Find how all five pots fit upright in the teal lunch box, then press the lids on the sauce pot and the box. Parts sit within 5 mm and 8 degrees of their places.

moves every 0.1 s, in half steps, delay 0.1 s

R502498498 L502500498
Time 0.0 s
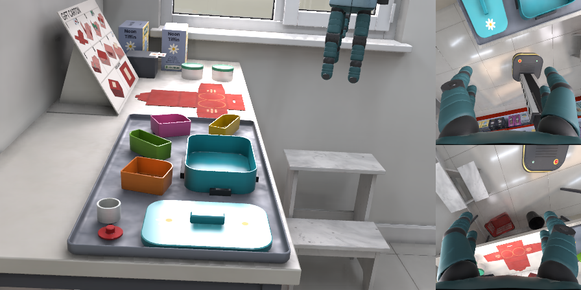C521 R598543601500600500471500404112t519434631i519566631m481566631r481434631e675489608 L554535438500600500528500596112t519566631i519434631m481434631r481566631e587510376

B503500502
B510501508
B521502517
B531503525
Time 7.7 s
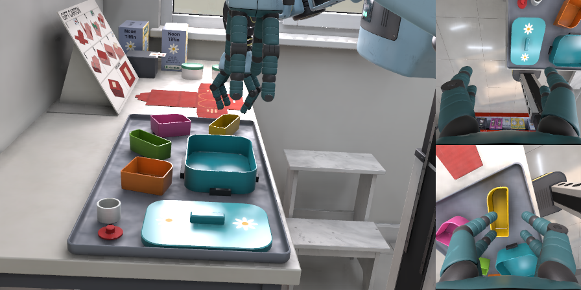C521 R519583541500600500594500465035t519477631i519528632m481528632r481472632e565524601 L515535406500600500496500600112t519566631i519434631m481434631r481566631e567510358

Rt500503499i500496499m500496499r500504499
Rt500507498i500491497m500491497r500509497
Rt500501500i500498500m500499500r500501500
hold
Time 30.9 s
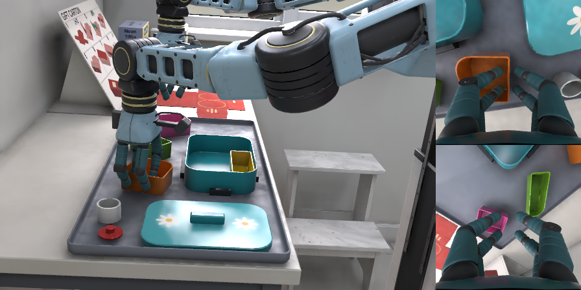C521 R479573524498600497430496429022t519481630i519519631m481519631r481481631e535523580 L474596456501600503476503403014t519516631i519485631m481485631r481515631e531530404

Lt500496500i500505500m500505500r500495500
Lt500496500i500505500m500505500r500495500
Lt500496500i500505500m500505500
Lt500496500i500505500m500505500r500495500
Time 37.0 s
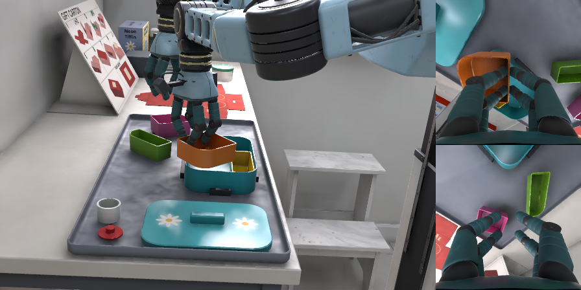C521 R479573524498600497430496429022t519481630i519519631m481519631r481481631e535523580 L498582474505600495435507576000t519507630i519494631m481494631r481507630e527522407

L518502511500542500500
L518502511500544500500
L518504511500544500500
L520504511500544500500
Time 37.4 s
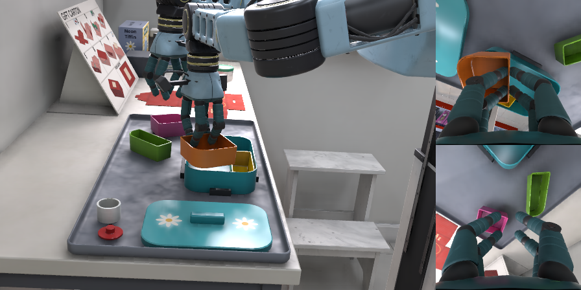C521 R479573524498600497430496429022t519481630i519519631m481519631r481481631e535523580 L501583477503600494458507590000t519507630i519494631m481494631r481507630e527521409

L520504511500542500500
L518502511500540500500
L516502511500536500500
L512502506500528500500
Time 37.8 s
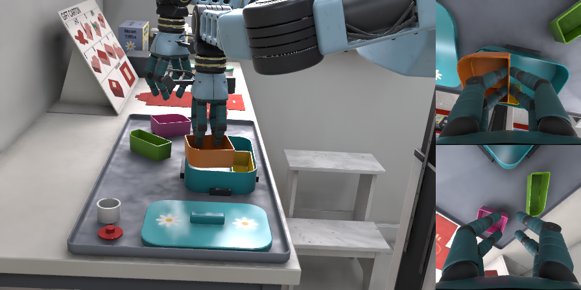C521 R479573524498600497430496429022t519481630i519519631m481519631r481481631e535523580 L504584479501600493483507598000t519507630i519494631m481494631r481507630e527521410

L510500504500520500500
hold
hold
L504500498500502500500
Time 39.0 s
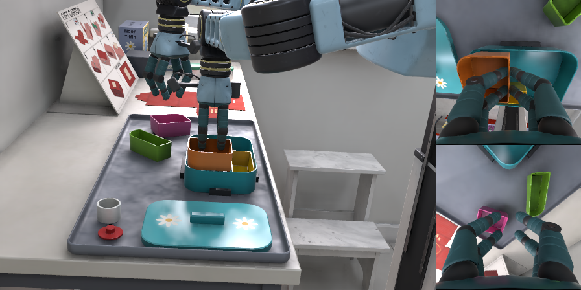C521 R479573524498600497430496429022t519481630i519519631m481519631r481481631e535523580 L506586479501600490498510600000t519507630i519494631m481494631r481507630e526521412

L502528498
L502528498
L502526498
L502522498
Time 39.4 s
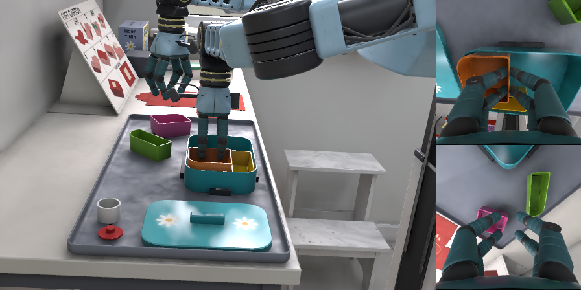C521 R479573524498600497430496429022t519481630i519519631m481519631r481481631e535523580 L506592479501600490498510599000t519507630i519494631m481494631r481507630e527523412

L502516498
L502512498
hold
hold
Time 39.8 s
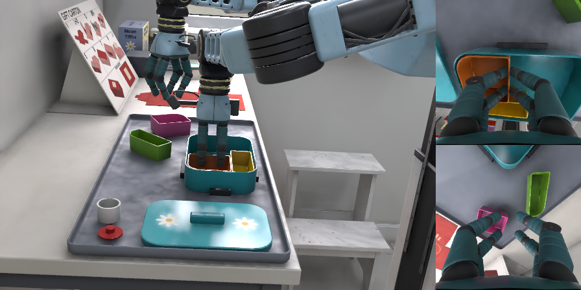C521 R479573524498600497430496429022t519481630i519519631m481519631r481481631e535523580 L506595479501600490498510599000t519507630i519494631m481494631r481507630e527525413

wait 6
L502500498
L502504498
L502506496
L504506496502498500500
hold
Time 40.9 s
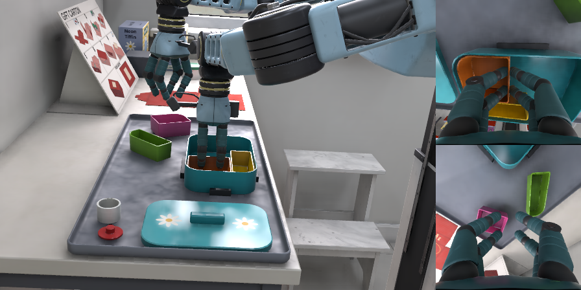C521 R479573524498600497430496429022t519481630i519519631m481519631r481481631e535523580 L506596479501600490498510599000t519507630i519494631m481494631r481507630e527525413

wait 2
Lt500494497i500512494m500512494r500488494
Lt500499500i500499500m500500501r500501500
Lt500502500i500498500m500498500r500502500
Lt500504500i500496500m500496500r500504500
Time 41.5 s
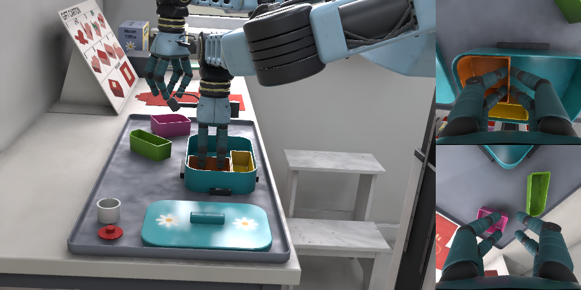C521 R479573524497600497430496429022t519481630i519519631m481519631r481481631e535523579 L506596479501600491497509600000t519508630i519493631m481493631r481508631e528525412

Lt500507500i500492500m500492499r500507500
Lt500508501i500492500m500492500r500508500
Lt500504501i500494500m500494500r500505500
hold
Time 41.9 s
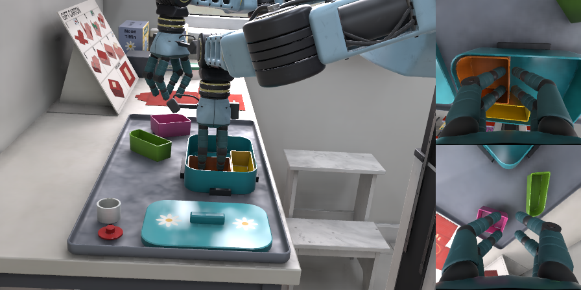C521 R479573524498600497430496429022t519481630i519519631m481519631r481481631e535523579 L506596479501600491497509600012t519514630i519487631m481487631r481514631e528525412

hold
hold
R500500496500498500500 L500488498
R500502494 L500474498
R498504490 L500454498
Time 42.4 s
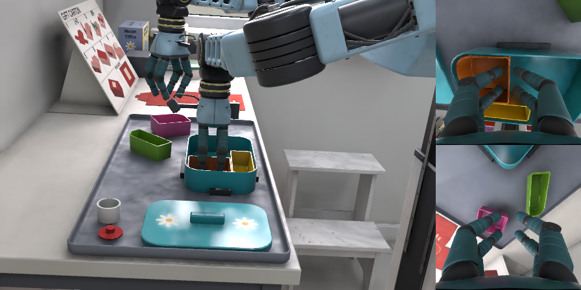C521 R479573524498600497430496428022t519481630i519519631m481519631r481481631e535523579 L506596479501600491497509600016t519516631i519484631m481484631r481516631e528525412

R496504486 L498442496500502500500
R495506484500498500500 L489438482502512500500
R495506482 L477440467504524500500
R495508480 L468454453506534500500
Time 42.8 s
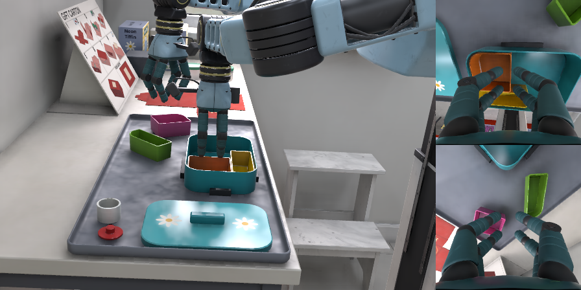C521 R478574522498600497431496428022t519481630i519519631m481519631r481481631e534524578 L505587478501600492499508600016t519516631i519484631m481484631r481516631e527521410

R495508480502498502500 L462468447506538500500
R495510480 L460482443506540500500
R495510482500496500500 L460490439506540500500
R495510484 L458494439504540498500
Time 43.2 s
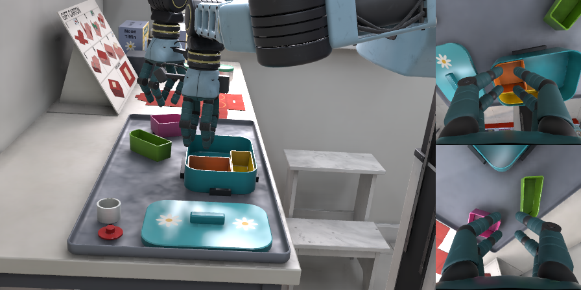C521 R477576518497600497432496427022t519481630i519519631m481519631r481481631e532525575 L499580469499600495521505598016t519516631i519484631m481484631r481516631e528517401

R495510484 L458496439504540498500
R495512484500498502500 L456498438502540498500
R495512482 L456498438502540498500
R495512482 L454498438502542500500
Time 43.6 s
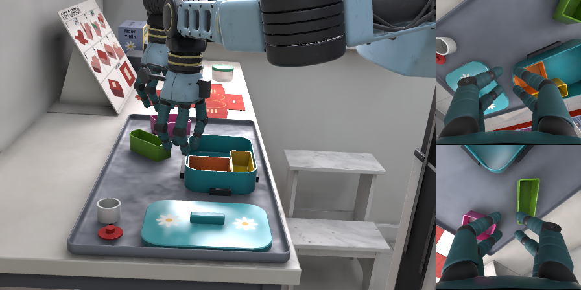C521 R475578516498600497433496426022t519481630i519519631m481519631r481481631e531526572 L491580459499600499545502589016t519516631i519484631m481484631r481516631e530515394

R495512484 L454498440502542500500
R494514486500498500500 L454498444502542500500
R494514486 L452498448502540500500
R494514486 L448506454500540500500
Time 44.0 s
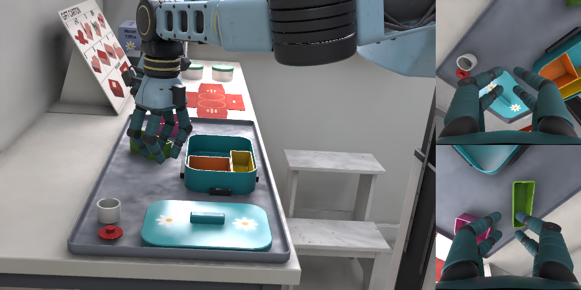C521 R474581513498600497434496425022t519481630i519519631m481519631r481481631e529527569 L482580448500600500566500575016t519516631i519484631m481484631r481516631e532514390

R496514486 L445516458500540500500
R496514490 L449526464498538502500
R498514492500498502500 L455532468500532502500
R498510494 L465528477500526502500
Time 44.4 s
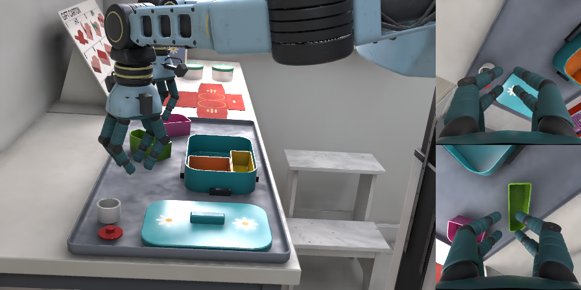C521 R473583510498600497434496425022t519481630i519519631m481519631r481481631e529528566 L473582440501600501582499557016t519516631i519484631m481484631r481516631e531514392

R500508496 L475522483500518502500
L486512492
L496506498500504502500
hold
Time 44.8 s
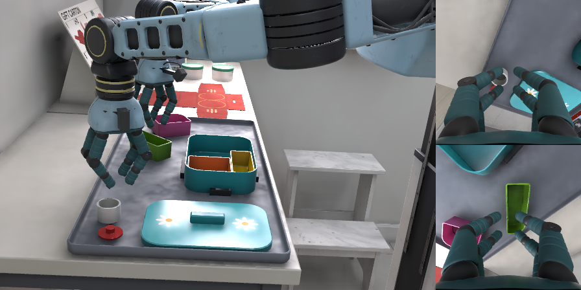C521 R472585509497600497435496424022t519481630i519519631m481519631r481481631e528528565 L467586437501600501589499546016t519516631i519484631m481484631r481516631e530516395

hold
hold
R504502498t500501500i500497499m500498499r500502499
R506504496t500505499i500490497m500491498r500509498
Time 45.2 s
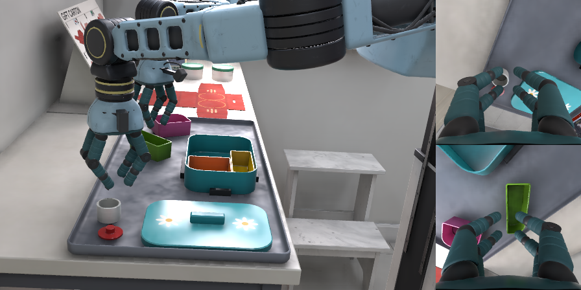C521 R472585509497600497435496424022t519481630i519519631m481519631r481481631e528528565 L467587437500600501589500546016t519516631i519484631m481484631r481516631e530516395

R510510492t500501500i500496499m500497499r500503499
R512514490t500506498i500490497m500490497r500510497
R512520490t500498501i500504501m500504501r500497501
R512526492i500505502r500496502
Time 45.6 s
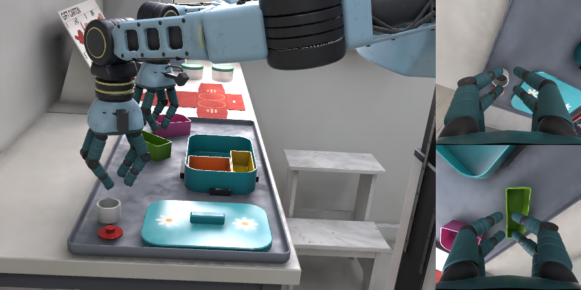C521 R473587508497600497435496424010t519485629i519511629m481512629r481488629e529529565 L467587437500600501589500546016t519516631i519484631m481484631r481516631e530516395

R508528496
R506530498e498506494
R504528500
R502524500
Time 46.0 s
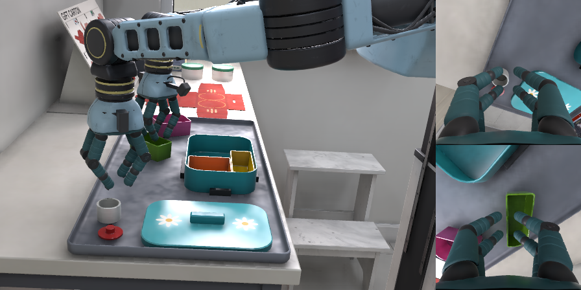C521 R474593507497600497435496424019t519482631i519517631m481517630r481483631e529531564 L467587437500600501589500546016t519516631i519484631m481484631r481516631e530516395

R502518500
R502514500
hold
hold
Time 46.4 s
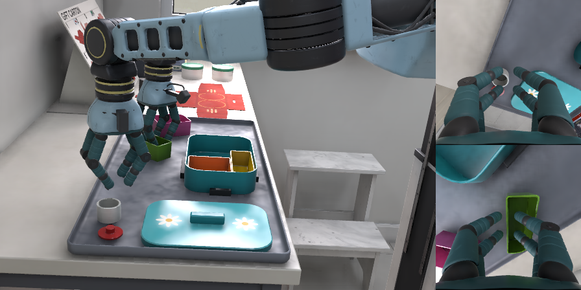C521 R474596507497600497435496424019t519482631i519517631m481518631r481483631e529532564 L467587437500600501589500546016t519516631i519484631m481484631r481516631e530516395

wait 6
Rt500505500i500495500m500496501r500505500
hold
Rt500505500i500494500m500496500r500505500
Rt500505500i500494500m500495500r500505500
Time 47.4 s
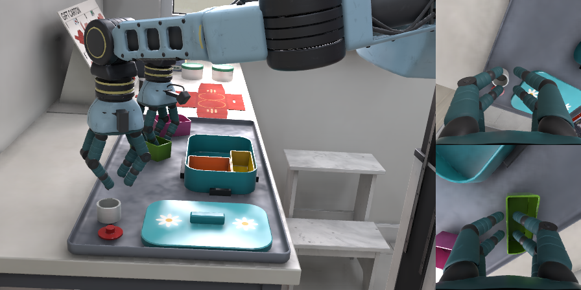C521 R474596507497600497435496424011t519486631i519514631m481515631r481486631e529532564 L467587437500600501589500546016t519516631i519484631m481484631r481516631e530516395

Rt500505500i500494500m500494500r500505500
Rt500505500i500494500r500505500
Rt500505500i500494500m500495500r500505500
Rt500501500i500499500m500494500r500505500
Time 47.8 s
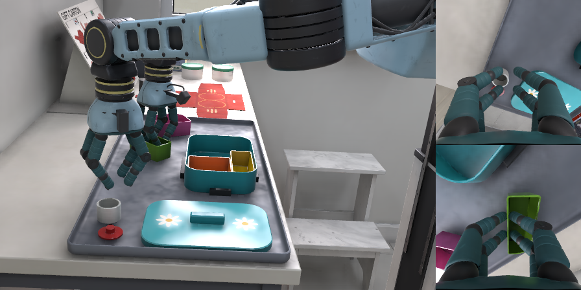C521 R474596507497600497435496424001t519491631i519508632m481509631r481491631e529532564 L467587437500600501589500546016t519516631i519484631m481484631r481516631e530516395

Rt500504498i500492496m500493497r500506497
Rt500511494i500482490m500483491r500516491
Rt500517490i500473483m500475484r500525484
Rt500518490i500473482m500474483r500527483
hold
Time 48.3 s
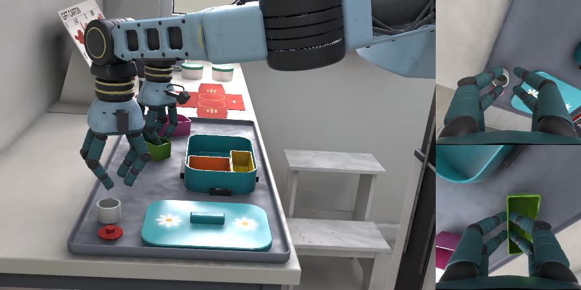C521 R474596507497600497435496424000t519493630i519507631m481507631r481493631e529532564 L467587437500600501589500546016t519516631i519484631m481484631r481516631e530516395

Ri500473483m500475484r500526484
R504494500
R504486500
R504472500
R504460502
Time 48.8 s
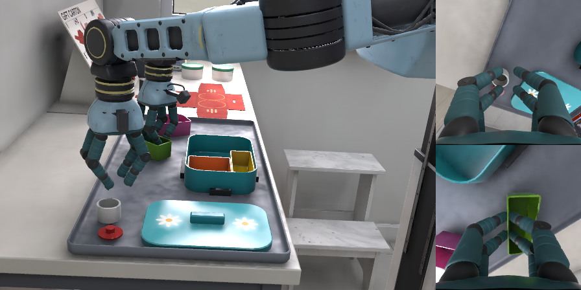C521 R474596507497600497435496424000t519493630i519506631m481506631r481493631e529532564 L467587437500600501589500546016t519516631i519484631m481484631r481516631e530516395

R508450500500502498500
R512444496500506498500
R522448489500514500500
R537462481500526500500
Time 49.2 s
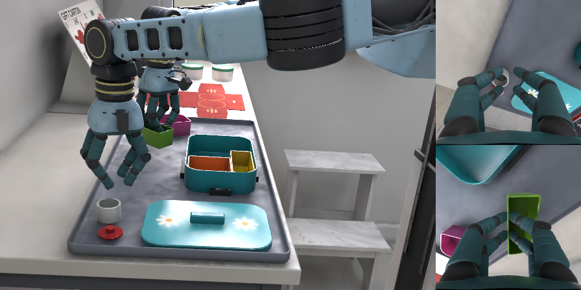C521 R475588507497600497434496425000t519493630i519506631m481506631r481493631e529529565 L467587437500600501589500546016t519516631i519484631m481484631r481516631e530516395

R549476476500536500500
R555486476500542500500
R555490476500544500500
R553494476500544498500
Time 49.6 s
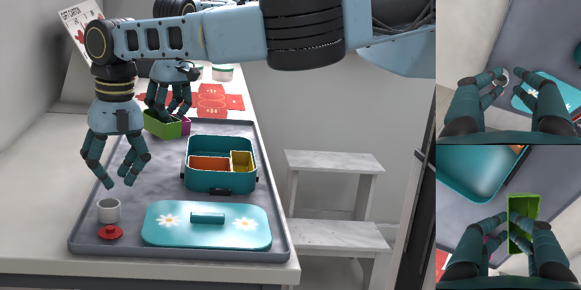C521 R482582504496600498421496439000t519493630i519506631m481506631r481493631e530530567 L467587437500600501589500546016t519516631i519484631m481484631r481516631e530516395

R553496476500544498500e502510498
R553498478500544500500
R553500478500544500500
R553504480498544500500
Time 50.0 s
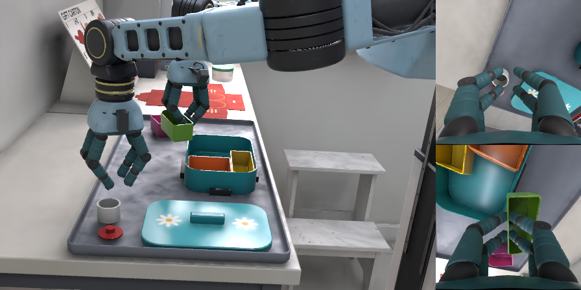C521 R491582499496600499407496463000t519493630i519506631m481506631r481493631e531532567 L467587437500600501589500546016t519516631i519484631m481484631r481516631e530517395

R551508480498540498500
R547508484500538500500
R541508485500532498500
R530506489500524500500
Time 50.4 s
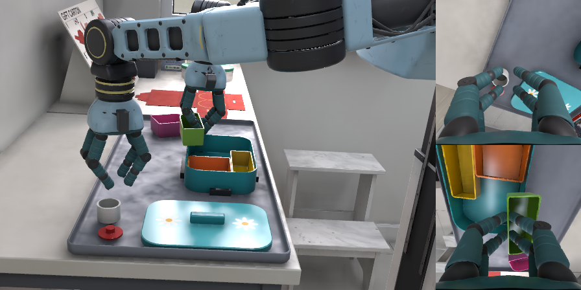C521 R500583496496600499401496488000t519493630i519506631m481506631r481493631e532535567 L467587437500600501589500546016t519516631i519484631m481484631r481516631e530517395

R520504493500514500500
R510502496500508500500
hold
hold
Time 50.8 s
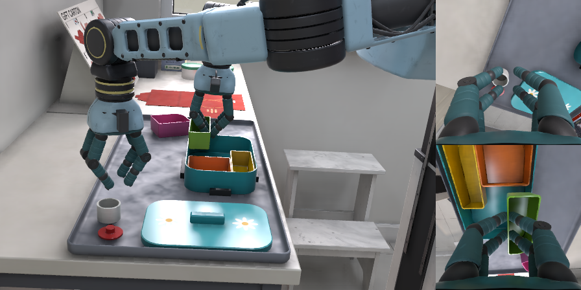C521 R504584494496600500400496499000t519493630i519506631m481506631r481493631e533537566 L467587437500600501589500546016t519516631i519484631m481484631r481516631e530517395

hold
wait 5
R504502498
R506504496
R506510494
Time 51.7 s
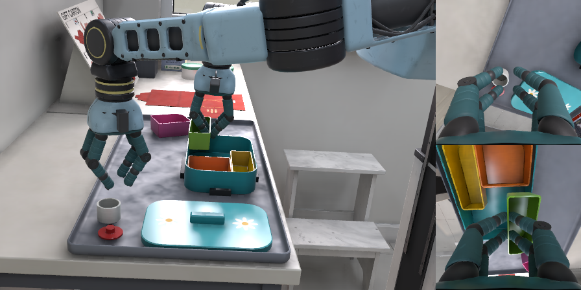C521 R504584494496600500400496500000t519493630i519506631m481506631r481493631e533537566 L467587437500600501589500546016t519516631i519484631m481484631r481516631e530517395

R504516496500498500500
R504522498
R502526500
R502528500
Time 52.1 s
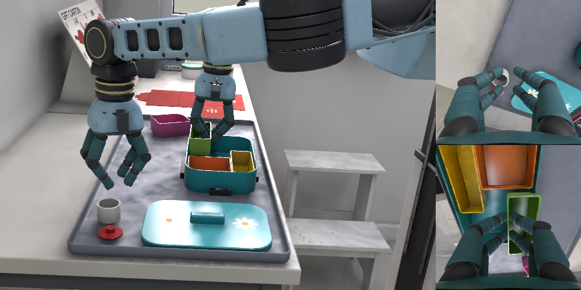C521 R505587493496600500400496499000t519493630i519506631m481506631r481493631e533538565 L467587437500600501589500546016t519516631i519484631m481484631r481516631e530517395

R502530498
R504526498
R504522498
R504516500t500516492r500526483
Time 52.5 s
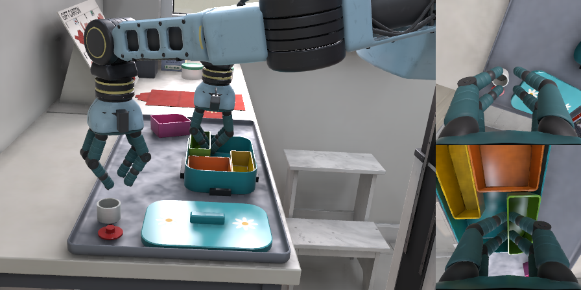C521 R505593493496600500400496499000t519493630i519506631m481506631r481493631e534540565 L467587437500600501589500546016t519516631i519484631m481484631r481516631e530517395

R502512502
hold
hold
R502500500
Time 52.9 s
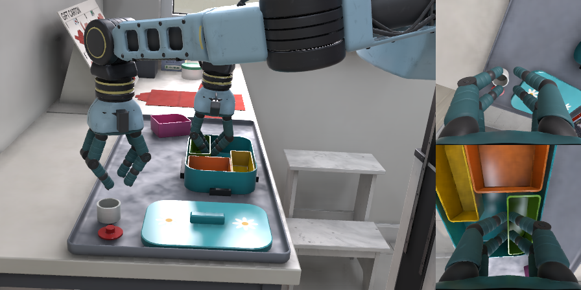C521 R505595493496600500400496499000t519493630i519506631m481506631r481494630e535541565 L467587437500600501589500546016t519516631i519484631m481484631r481516631e530517395

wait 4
R500500500
R500502500500502500500
R498504502
R498504502
hold
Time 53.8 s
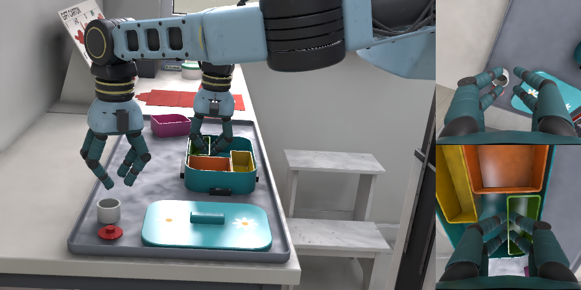C521 R504595493496600500400496500000t519493630i519506631m481506631r481494630e535541564 L467587437500600501589500546016t519516631i519484631m481484631r481516631e530517395

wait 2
Rt500508496i500486493m500487493r500514493
Rt500501500i500501500m500501500r500501500
Rt500498500i500502500m500502500r500498500
R502502500t500496500i500504500m500504500r500496500
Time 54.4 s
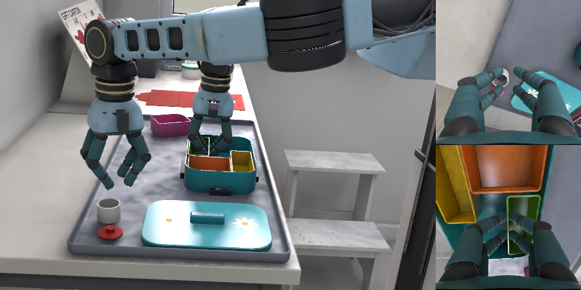C521 R504596493496600500400496500000t519492631i519508631m481508631r481492631e535541564 L467587437500600501589500546016t519516631i519484631m481484631r481516631e530517395

Rt500493500i500507500m500507500r500493500
Rt500492500i500507500m500507500r500492500
Rt500495500m500505500r500495500
Rt500498500
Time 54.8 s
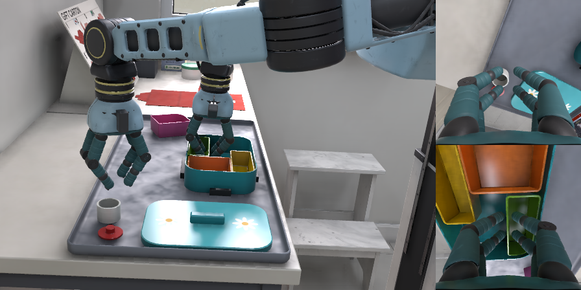C521 R504596493496600500400496500013t519485631i519514631m481514631r481486631e535541564 L467587437500600501589500546016t519516631i519484631m481484631r481516631e530517395

R502498502
hold
hold
hold
R502488500 Lt500498499i500503499m500503499r500497499
